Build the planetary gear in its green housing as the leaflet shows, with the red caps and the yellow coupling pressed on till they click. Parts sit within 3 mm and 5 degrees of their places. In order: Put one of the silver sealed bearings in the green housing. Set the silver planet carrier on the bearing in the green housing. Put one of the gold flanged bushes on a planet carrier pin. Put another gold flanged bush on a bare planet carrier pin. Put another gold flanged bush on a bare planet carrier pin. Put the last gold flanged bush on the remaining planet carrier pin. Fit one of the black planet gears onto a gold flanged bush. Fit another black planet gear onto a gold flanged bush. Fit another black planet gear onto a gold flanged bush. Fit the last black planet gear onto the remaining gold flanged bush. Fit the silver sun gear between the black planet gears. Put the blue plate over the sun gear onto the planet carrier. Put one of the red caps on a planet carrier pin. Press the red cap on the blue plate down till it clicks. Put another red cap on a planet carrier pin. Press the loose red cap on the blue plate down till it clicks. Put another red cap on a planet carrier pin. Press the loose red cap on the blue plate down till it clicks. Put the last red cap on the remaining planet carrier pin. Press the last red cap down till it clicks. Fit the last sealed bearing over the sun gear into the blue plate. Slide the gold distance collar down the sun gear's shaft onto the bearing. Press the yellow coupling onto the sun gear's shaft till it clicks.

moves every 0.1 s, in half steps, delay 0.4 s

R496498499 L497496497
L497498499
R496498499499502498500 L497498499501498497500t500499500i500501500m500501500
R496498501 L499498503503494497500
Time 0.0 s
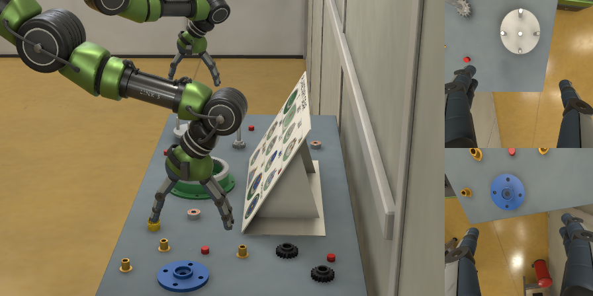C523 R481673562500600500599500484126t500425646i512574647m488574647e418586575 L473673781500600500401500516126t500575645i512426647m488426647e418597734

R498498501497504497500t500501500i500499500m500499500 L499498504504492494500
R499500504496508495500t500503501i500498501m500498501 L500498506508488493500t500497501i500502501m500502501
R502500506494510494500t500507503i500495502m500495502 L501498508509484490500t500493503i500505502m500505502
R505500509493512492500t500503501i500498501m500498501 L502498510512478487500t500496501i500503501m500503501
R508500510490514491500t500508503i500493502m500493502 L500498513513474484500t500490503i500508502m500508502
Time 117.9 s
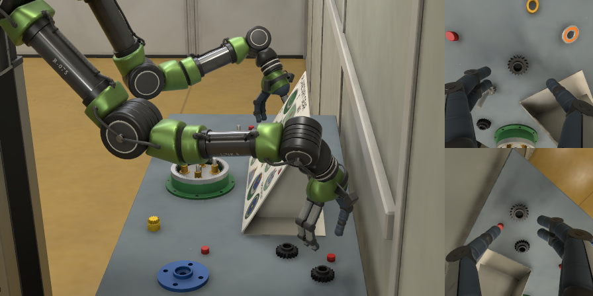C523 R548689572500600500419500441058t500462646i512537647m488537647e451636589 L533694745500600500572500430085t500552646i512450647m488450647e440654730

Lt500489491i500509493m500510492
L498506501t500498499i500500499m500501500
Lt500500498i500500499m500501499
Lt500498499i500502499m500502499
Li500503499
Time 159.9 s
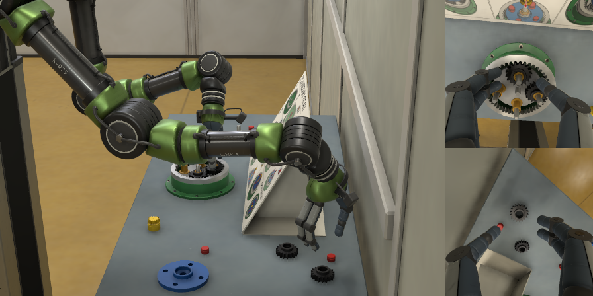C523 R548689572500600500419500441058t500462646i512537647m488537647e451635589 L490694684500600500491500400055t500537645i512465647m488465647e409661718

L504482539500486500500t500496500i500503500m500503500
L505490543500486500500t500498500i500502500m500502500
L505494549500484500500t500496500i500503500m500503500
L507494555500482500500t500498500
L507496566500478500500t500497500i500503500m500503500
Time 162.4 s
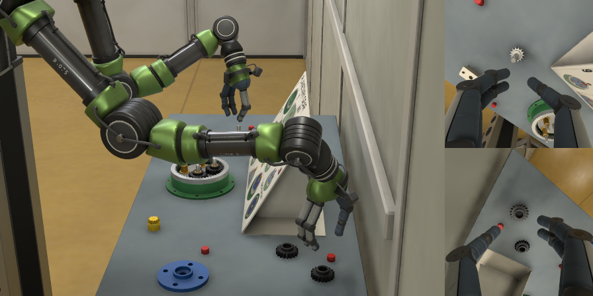C523 R548689572500600500419500441058t500462646i512537647m488537647e451635589 L505685740494599508554510416026t500521645i512478646m488478646e422660723

L499520504
L496514501
L496506501
hold
hold
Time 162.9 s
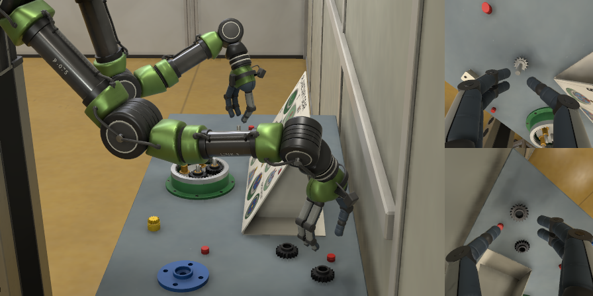C523 R548689572500600500419500441058t500462646i512537647m488537647e451635589 L508689744493599510558513420026t500522646i512479647m488478647e425659725

R498506501500502500500
R498516501
R496528501
R496534501500502500500
R497538503500504500500
R499542503
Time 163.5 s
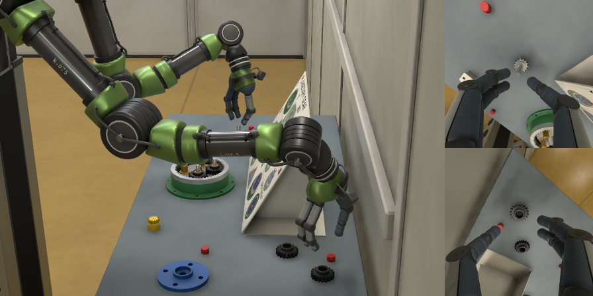C523 R548690572500600500419500442058t500462646i512537647m488537647e451635589 L507690744493599510558513420026t500522646i512479647m488479647e424659724

R497542503500504500500
R497542503500504500500
R497540503
R496538501
R498532501499502498500
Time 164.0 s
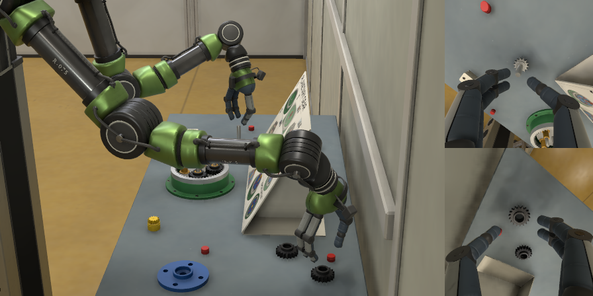C523 R548697573500600500418500443058t500462646i512537647m488537647e451636589 L507690744493599510558513420026t500522646i512479647m488479647e424659724

R496528499
R496524499
R496522499
R497516499
R498514501
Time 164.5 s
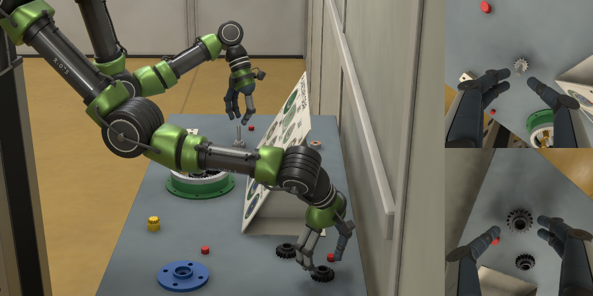C523 R548706573500600500417500445058t500462646i512537647m488537647e451635589 L507690744493599510558513420026t500522646i512479647m488479647e424659724

R498512501
R498510501
R497506499
R497502499
hold
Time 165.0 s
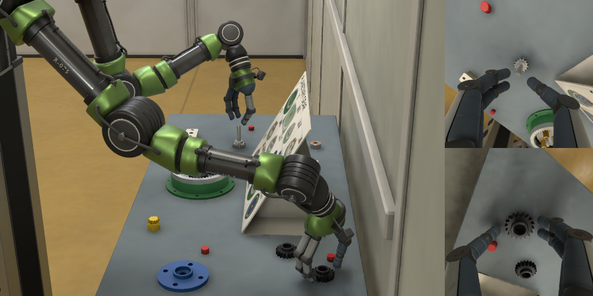C523 R547709573500600500416500445058t500462646i512537647m488537647e452635589 L507690744493599510558513420026t500522646i512479647m488479647e424659724

Ri500501500
hold
R497502499500500500500
hold
Ri500501500
Rt500505500i500495500m500495500
hold
Rt500505500
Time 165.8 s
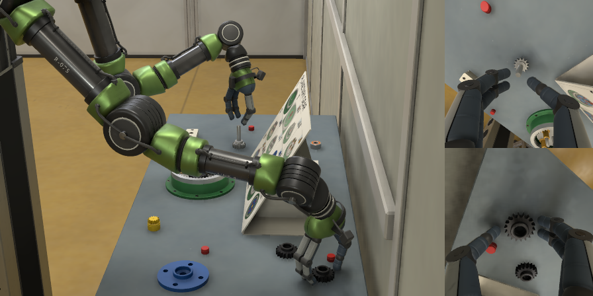C523 R547710573500600500416500445058t500462646i512537647m488537647e452634589 L507690745493599510558512420026t500522646i512479647m488479647e424659724

Rt500505500i500495500m500495500
Rt500505500i500495500m500495500
Rt500505500i500495500m500495500
Rt500505500i500495500m500495500
Rt500501500i500494500m500494500
Ri500494500
Ri500499500m500494500
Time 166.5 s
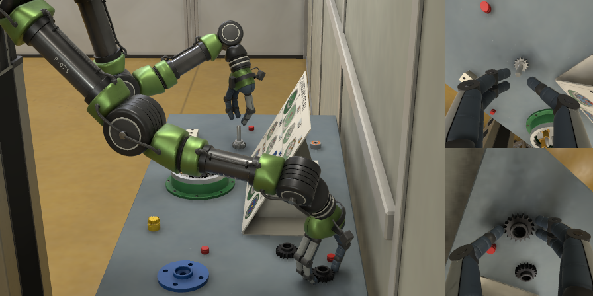C523 R547710573500600500416499445049t500468646i512533647m488534647e452634589 L507690744493599510558512420026t500522646i512479647m488479647e424659724

R496500501m500494500
R498492501
R498482501t500502499i500498499m500498499
R498464501t500506499i500495499m500496499
R496448501t500511497i500492498m500493498
R496432501t500512497i500491498m500491498
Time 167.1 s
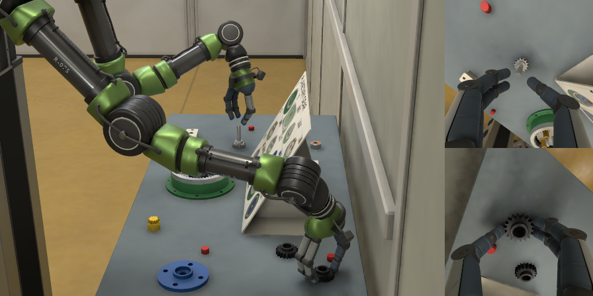C523 R547710573500600500416499445043t500469646i512530647m488529647e452634589 L507690744493599510558512420026t500522646i512479647m488479647e424659724

R494424502m500490497
R493420505t500509498i500495499m500487497
R486422507501498502500t500509498
R471432513501494502500m500486497
R455442516500492500500
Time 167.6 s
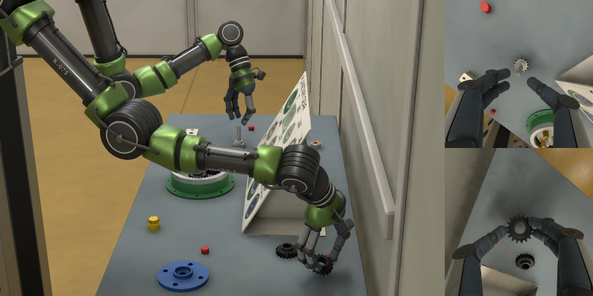C523 R547702573500600500416500445036t500473645i512522645m488530647e450636590 L507690744493599510558513420026t500522646i512479647m488479647e424659724

R439462520500490500500
R426478525500488500500
R415490529501486502500
R406494534501484502500
R398498535501482502500
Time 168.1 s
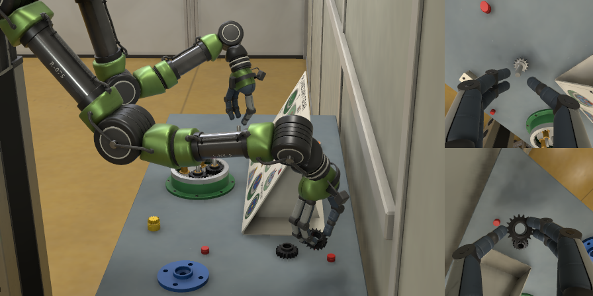C523 R543689575500600500418500443035t500473645i512520645m488529647e447639591 L507690744493599510558513420026t500522646i512479647m488479647e424659724

R392500537500480500500
R390502538500480500500
R389500540500480500500
R392498542501480502500
R394496541501480502500
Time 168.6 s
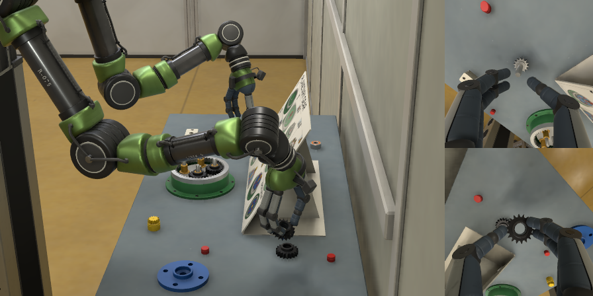C523 R526687581500600500424500435035t500473645i512520645m488529647e433649595 L507690744493599510558513420026t500522646i512479647m488479647e424659724

R394496543501482502500
R395498545501482502500
R400498552501482502500
R407498560501480502500
R420496572501480502500
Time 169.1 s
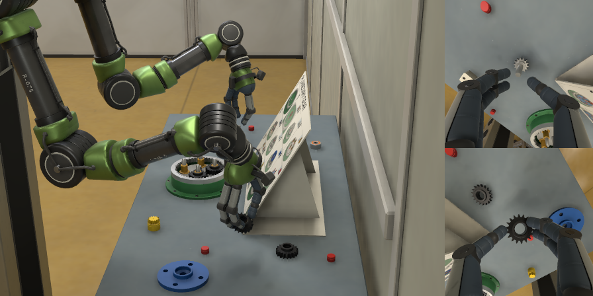C523 R503687590500600499435500424035t500473645i512520645m488529647e412658602 L507690745493599510558513420026t500522646i512479647m488479647e424659724

R432496582501480502500
R448496591500482500500
R461498597500484500500
R476498603502484499500
R485500605503484501500
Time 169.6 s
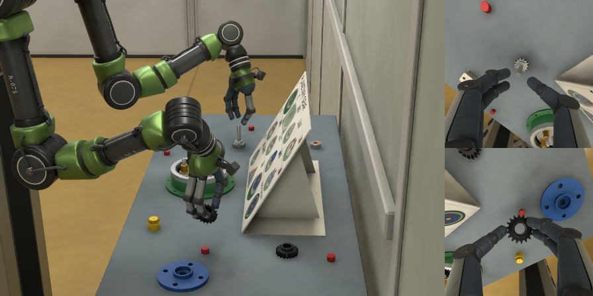C523 R485687602500600499445499416035t500473645i512520645m488529647e397661607 L507690745493599510558513420026t500522646i512479647m488479647e424659724

R492500612503484501500
R496500617503486501500
R497498620502486499500
R497498620502486499500
R496496618502484499500
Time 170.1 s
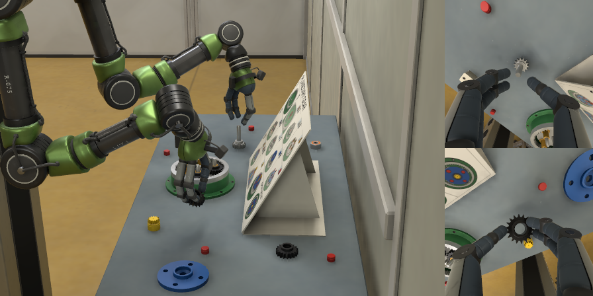C523 R480687623500600499455499411034t500473645i512520645m488529647e392661609 L507690745493599510558513420026t500522646i512479647m488479647e424659724

R496496618502484499500
R498496618502484499500
R498496618502486499500
R498496616502486499500
R497498614502486499500
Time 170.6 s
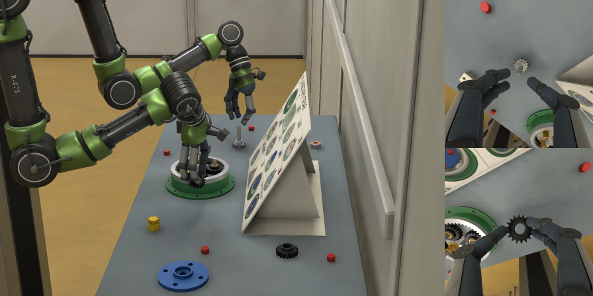C523 R480687646500600499465499407034t500473645i512520645m488529647e396661611 L507690745493599510558513420026t500522646i512479647m488479647e424659724

R497498608500486500500
R498500601500488500500
R498500588502490499500
R496500578502490499500
R496500565502492499500
